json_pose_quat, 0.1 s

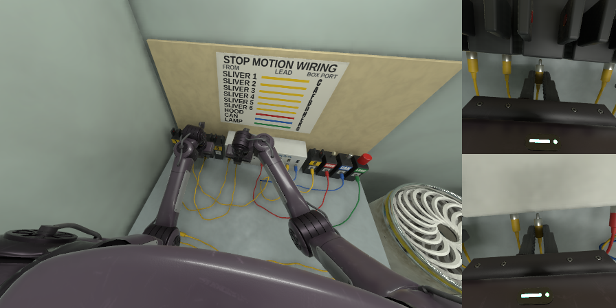R 562 59 68, 26 9 -96, -2 -99 -10, 13. L 566 220 68, 26 -2 -96, -2 -100 1, 13. Base. Head 10 52. Camera 130 14 680, 60 11 -79, 17 -98 0
{"right": {"position": [0.562, 0.059, 0.068], "rotation": [0.048, -0.990, 0.017, -0.133], "gripper": 0.013}, "left": {"position": [0.566, 0.220, 0.068], "rotation": [0.006, 0.991, -0.012, 0.133], "gripper": 0.013}, "base": [0.000, 0.000, 0.000], "head": [0.175, 0.906]}

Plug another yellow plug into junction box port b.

{"right": {"position": [0.564, 0.059, 0.068], "rotation": [0.049, -0.990, 0.016, -0.134], "gripper": 0.000}, "left": {"position": [0.569, 0.220, 0.067], "gripper": 0.000}}
